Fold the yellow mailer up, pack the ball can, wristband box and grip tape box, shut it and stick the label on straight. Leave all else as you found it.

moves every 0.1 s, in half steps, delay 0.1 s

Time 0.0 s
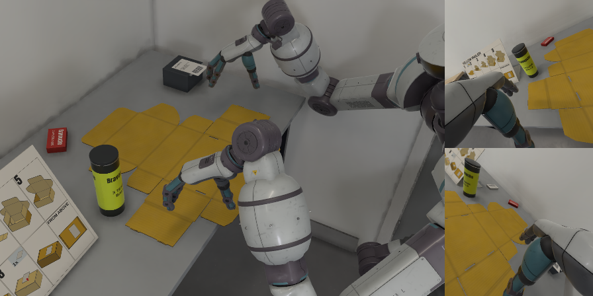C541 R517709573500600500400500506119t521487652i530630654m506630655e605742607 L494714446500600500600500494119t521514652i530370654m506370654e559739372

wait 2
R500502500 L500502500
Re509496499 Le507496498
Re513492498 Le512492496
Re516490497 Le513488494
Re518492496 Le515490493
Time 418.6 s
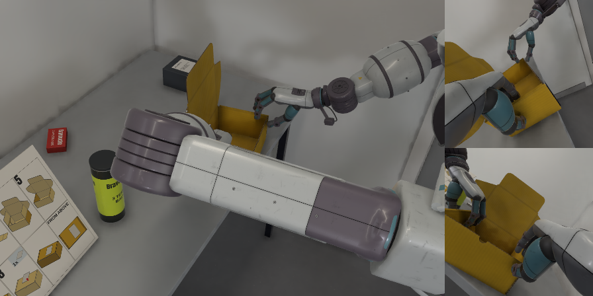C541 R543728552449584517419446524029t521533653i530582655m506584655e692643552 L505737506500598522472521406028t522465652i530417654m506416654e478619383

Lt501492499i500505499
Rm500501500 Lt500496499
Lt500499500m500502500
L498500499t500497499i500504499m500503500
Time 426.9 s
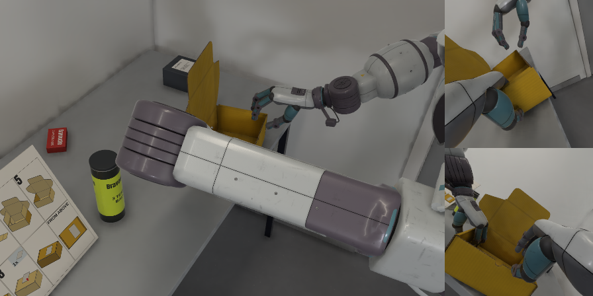C541 R539718537449584517419446524031t521532653i530583655m505584654e692645552 L504745503497599516473515405004t522447648i529424652m507422651e479620387

L499500496507500498500t502479491i499519493m500509497
L500502494507502498500t503478491i499520493m500510497
L499500496t503477490i500521492m500511496
L499502497503500499500
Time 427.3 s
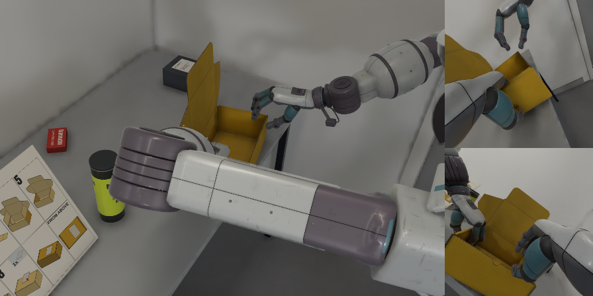C541 R539718537449584516419446524031t521532653i530583655m505584654e692645552 L504746502498598521472520406003t522448649i529425653m506424653e477626380

hold
Lt503475489i499521491m500511495
hold
hold
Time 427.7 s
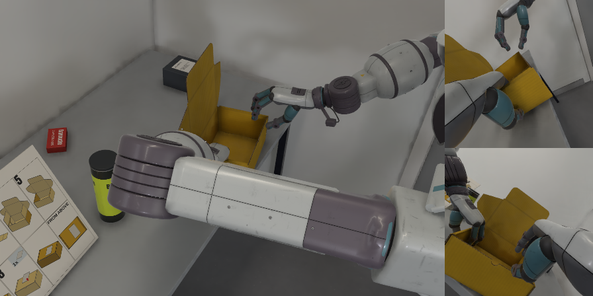C541 R539718537449584517419446524031t521532653i530583655m505584654e692645552 L504746501499598522473521406003t522448650i530426653m506424653e476628379

R487498476 L492498504500504500500
R477496451 L482498508500508500500t503476490m501512495
R472496441 L479498511500510500500
R471498440 L479500510500512500500
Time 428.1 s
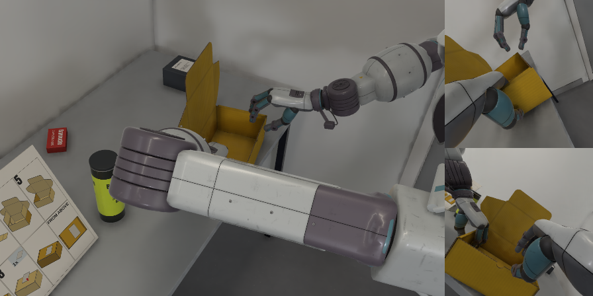C541 R537717532449584517419446524031t521532653i530583655m505584654e690651552 L502746502499598521470520407003t522449650i529426653m505425653e477625382

R471498440 L479500510502512501500
R473498439 L479500510503510499500
R472500443500502500500e460574492 L479500510501510498500
R469504444500506500500 L479498510500510500500
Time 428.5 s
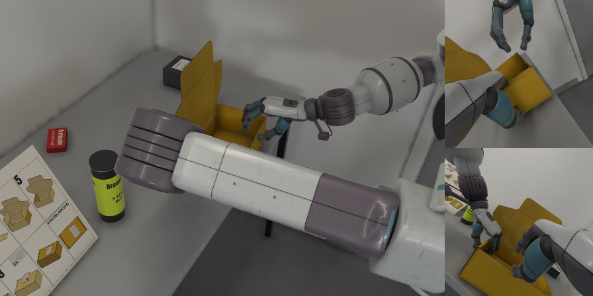C541 R531717520449584517419446524031t521532653i530583655m505584654e685667551 L498746504501598522462521410003t522449650i529426653m505425653e479622387

R466510447498510499500 L481498512500510500500t502476490i501522491m501512494
R464514447499512497500 L481498510500510500500e505502515
R464514447499514497500 L489498507
R463514444498514499500e428594465
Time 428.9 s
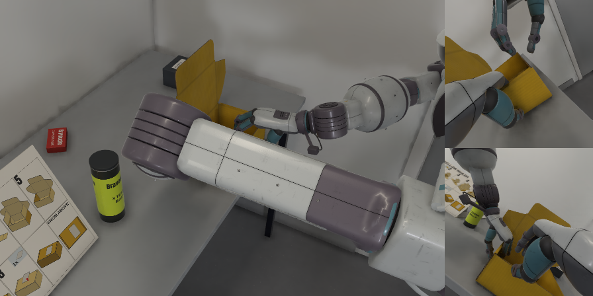C541 R524719508451585519420447530031t521532653i530583655m505584654e673687547 L494746507503598521455520413003t522449650i531426653m506425653e481620393

R462514446500514500500 Lt501476489i498520491m501513493
R465512451501512498500 L500498500
R477508468
hold
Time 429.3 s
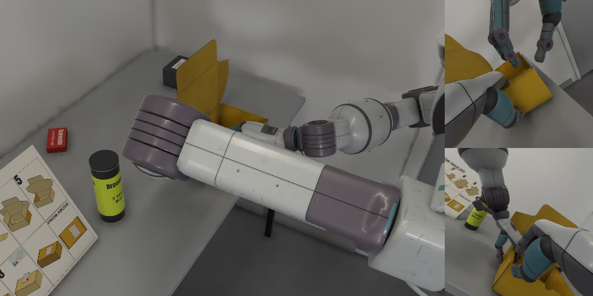C541 R516722497454586523423448538031t521532653i530583655m505584654e658706539 L493746507503598521455520413003t522449651i530426653m507425653e481620393

hold
hold
hold
Lt501477490i500521491m500514492
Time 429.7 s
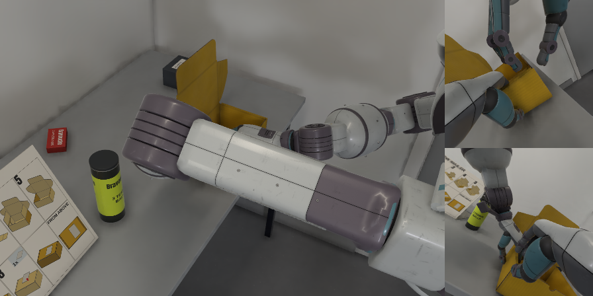C541 R515722496454586523423449538031t521532653i530583655m505584654e656708537 L493746507503598521455520413003t522449651i529426653m507425653e481620393

R498504499500502500500
R496510501
R494516500
R494518498
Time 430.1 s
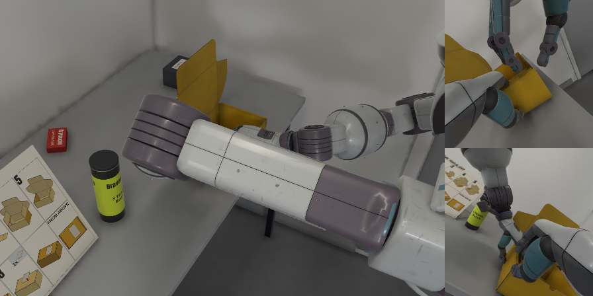C541 R515723496455586524424449539031t521532653i530583655m505584654e655709537 L493746507503598521455520413003t522449651i530426653m506425653e481620393

R497514497
R498508499
hold
R500500500
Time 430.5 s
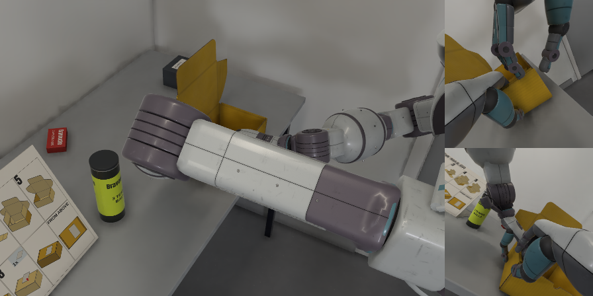C541 R514726496455586524424449539031t521532653i530583655m505584654e655710536 L493746507503598521455520413003t522449651i530426653m506425653e481620393

Lt500478491m501515492
hold
hold
R500502500
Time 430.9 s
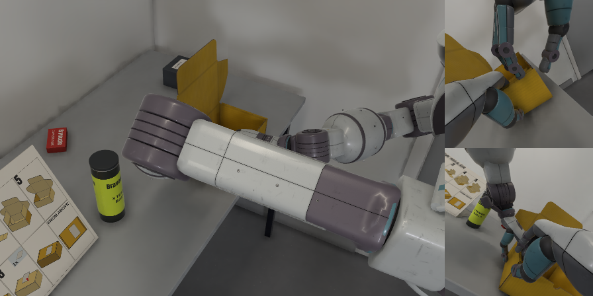C541 R514726496454586524424449539031t521532653i530583655m505584654e655710536 L493746507503598521455520413003t522449651i530426653m507425653e481620393

R498504499
R498506499
R501506498
R502506501
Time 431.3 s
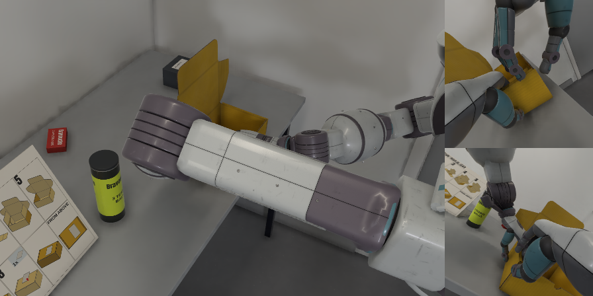C541 R513727496454586524424449539031t521532653i530583655m505584654e655711535 L493746507503598521455520413003t522449651i530426653m507425653e481620393

R500506500m500500501
R499508502e501494504 Li499520492m500515491
R499508502
R500500500e501504498 L500500500500500500500
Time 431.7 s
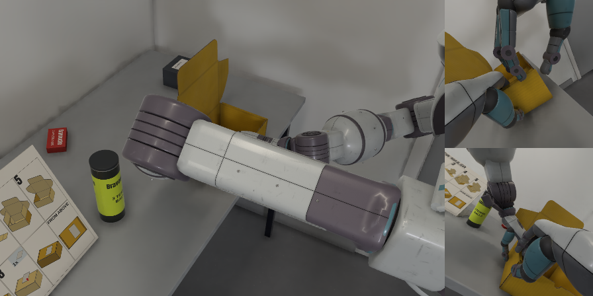C541 R514727496454585524424448539031t521532653i530583655m506584654e656710535 L493746507503598521455520413003t521450651i529427653m506425652e481621393

hold
hold
Rm501499500
hold
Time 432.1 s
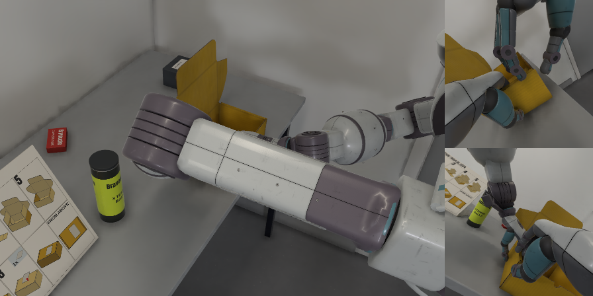C541 R514727496454586524424448539031t521532653i530583655m505584655e656711535 L493746507503598521455520413003t521450651i529427653m506426652e481620393

hold
R499504502m500499499
R498508499
R499512497
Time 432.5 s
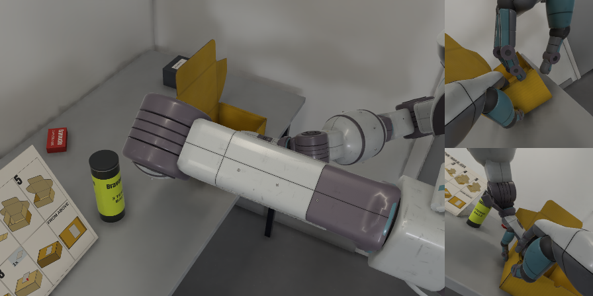C541 R514727496454586524424448539031t521532653i530583655m506585654e656711535 L493746507503598521455520413003t521450651i529427653m506426652e481620393

R499514497 Lm501515491
R498514499m500497500
R500516500
R500516500m500496500
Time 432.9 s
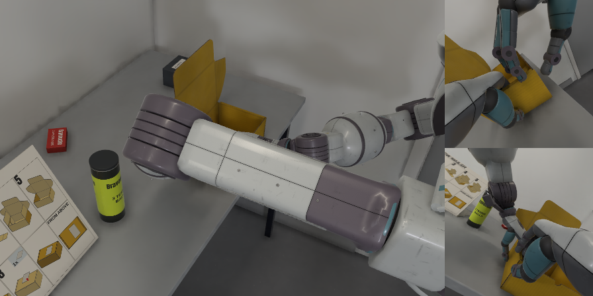C541 R513728495453585524424447539032t521532653i530583655m506587654e656712534 L493746507503598521455520413003t521450651i529427653m506426652e481621393

R500518500m500495500
Rm500494500
R499518502m500493500
Rm500492500
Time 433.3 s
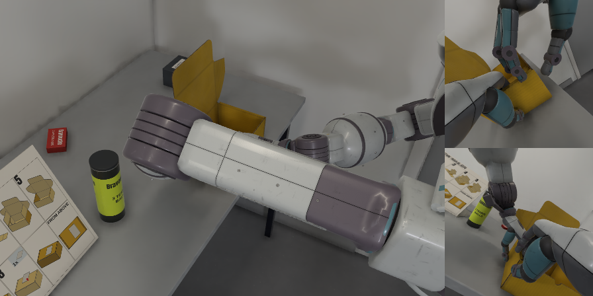C541 R513728495453585525424447538033t521532653i530583655m506588654e656712534 L493747507503598521455520413003t521451651i529427653m506426651e481621393

hold
Rm500491500
hold
Rm501491499
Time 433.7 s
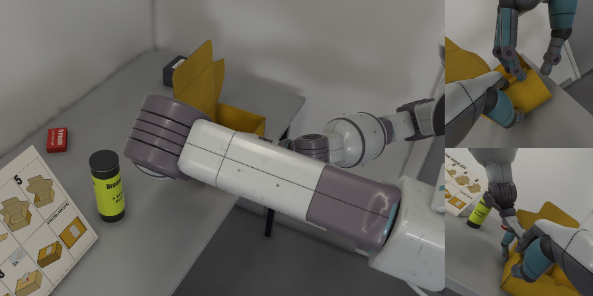C541 R513728495453584525425446538032t521532653i530583655m505587655e656712534 L493747507503598521455520413003t521451651i529427653m506426651e481621393

R499522502m501491499
R500528500m501490499 Lt501477491m501515491
R500534500
R500536500m501489498
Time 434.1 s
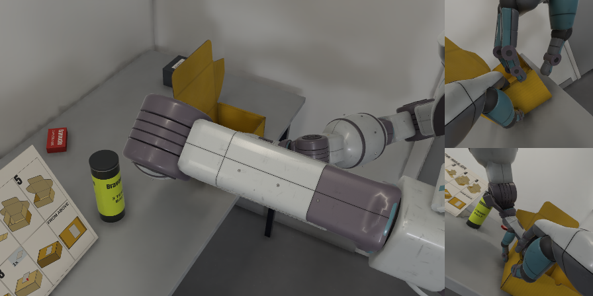C541 R513728495452584525425446538032t521532653i530583655m506587655e656712534 L493747507503598521455520413004t520451652i529427653m506427651e481621393

R499538502
R499538504m501487497
R499540504m500486498
Rm500484498
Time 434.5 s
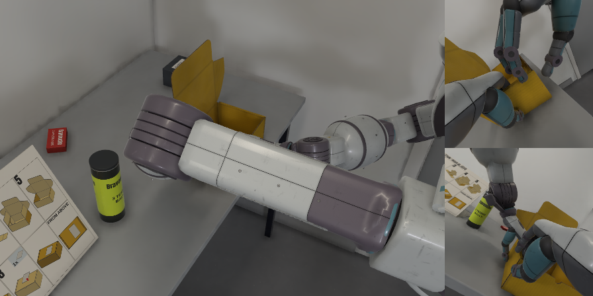C541 R513729495451583526426445537033t521532653i530583655m506589655e657713533 L493746507503598521455520413004t520451652i529428653m507427651e481621393

R497540503
R497542503m501482497
hold
Rm501481497 Lt503476489i501518492
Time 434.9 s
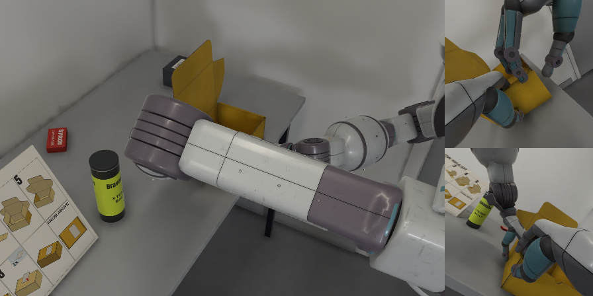C541 R513729495451583527426444537034t521532653i530583655m506589655e657713533 L493746507503598521455520413004t520451652i529428653m507427651e481621393

R497542503m501480497
Rm501479497
R499544504m501479496
Rm500478496 Lt503476490i499517492
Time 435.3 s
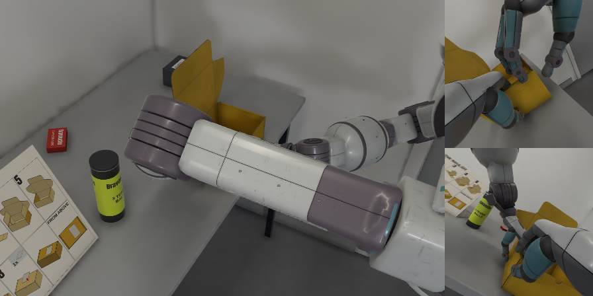C541 R513729495450583527426444537033t521532653i530583655m506588655e657713533 L493746507503598521455520413004t520451651i531428653m507427651e481621393

Rm500477495
hold
Rm501476495
hold
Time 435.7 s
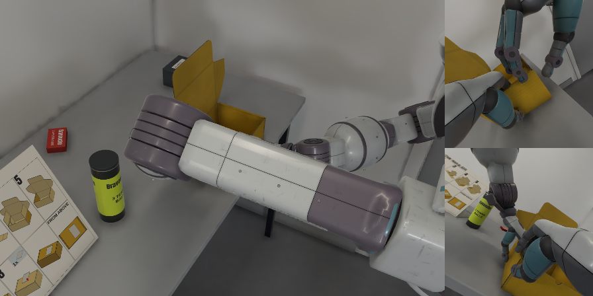C541 R513729495450582527426443537033t521532653i530583655m505588655e658713533 L493746507503598521455520413004t520451651i531428653m507427651e481621393

Rm502475494
R499532504m502475494 Lt502485495i499510496m500509495
R499502504m502474493 Lt500497499i500502499m500502499
R498472506 Lt500501500i500499500m500499500
R498450506e477474523
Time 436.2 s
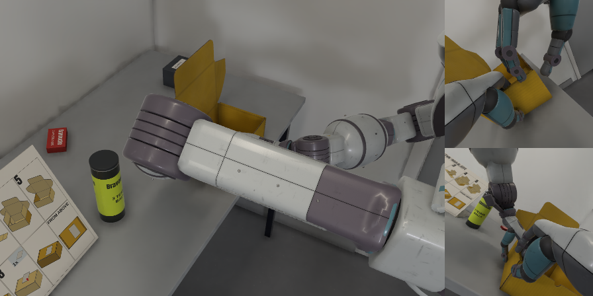C541 R513727495452584526425446538027t521532653i530583655m506576654e657713533 L493746507503598521455520413006t520452652i531427653m507426651e481621393

R498442506m500495497 Lt500501500i500499500m500499500
R498458506m500514504
R503480510m499519505 L501498498t500503500i500496500m500496500
R509490522m499518505 L500486500t501513500i500489500m500489501
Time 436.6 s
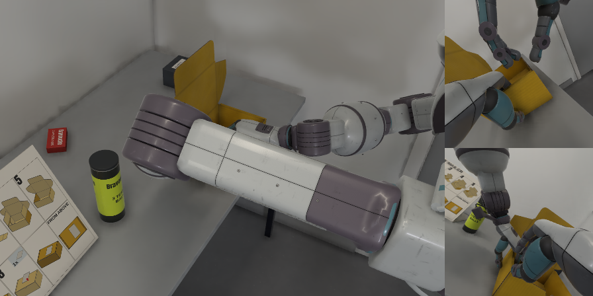C541 R513718497454586524424448539024t521532653i530584655m506570651e653709537 L493746507503598521455520413009t520455652i531425653m507424652e481620393

R519494537 L499466502t501519501i499485501m500484502
R526496550 L501436503t501518501i499485501m499484502
R531498560e560434533 L501410503t500514501i499487501m499487502
R536500571m500501500 L502396501t500511500i499489500m499488501
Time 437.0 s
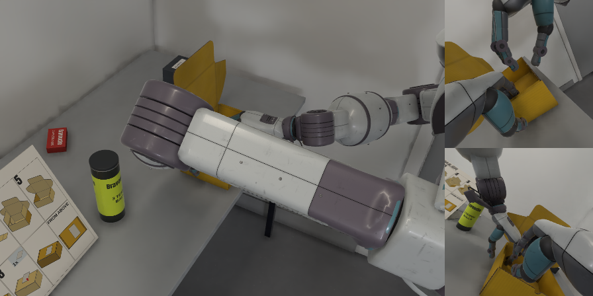C541 R517716505454586524424449539031t521532653i530584655m506583654e659702541 L493735507503598521455520413045t521473653i531409654m506407654e482614392

R542502579 L499406497501496498500t500511500i499489500m500489500
R544502584 L498434493503488497500t501511500i500489500m500488500
R543498586e573394529 L499458485508480496500t501512500i500489500m500489500
R542498583 L500470477510474495500t500512500i500489500m500489500
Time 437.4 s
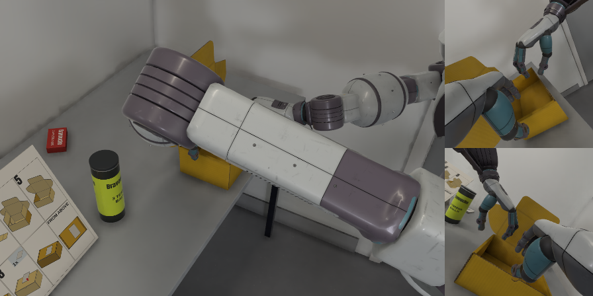C541 R526716522454586524424449539031t521532653i530583655m506584654e675684547 L493717507502597523460522411072t521486653i530395654m506393654e484598387

R541498581 L497474467511470493500t500512500i500489500m500489500
R541496574 L497476461511470493500t500511500i500489500m500489500
R539496569 L497480456513470494500t500510500i500491500m500491500
R538494565 L496484452513472494500t500506500i500496500m500496500
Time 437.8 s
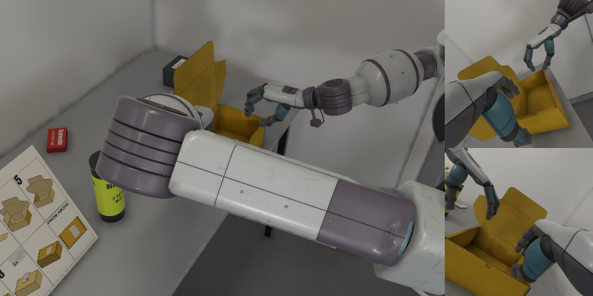C541 R535715539454586524424448539031t521532653i530584655m506584654e687661551 L493711500500595531482531407101t521501653i530380654m506379654e478604368

R536490560 L491488448511472493500
R540488555 L490490452513470494500i500501500m500502500e490590394
R545488551 L489496455512470496500i500501500
R549486547 L490500458513470500500m500502500
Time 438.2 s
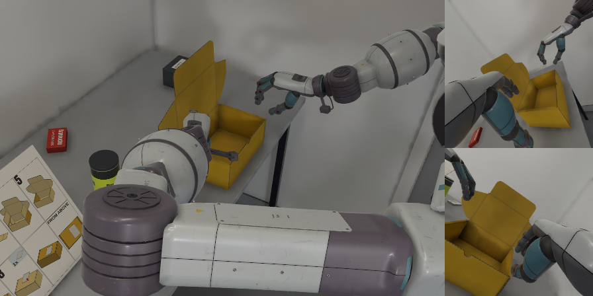C541 R543713552454586524424448539031t521532653i530584655m506584654e693639552 L491708490497592539504539408107t521505653i530378654m506377654e473621344

R552486544 L486502461512470507500
R555484543 L484504462510468512500m500501500
R559480543 L483502464512468515500
R562480540 L483504464513468517500
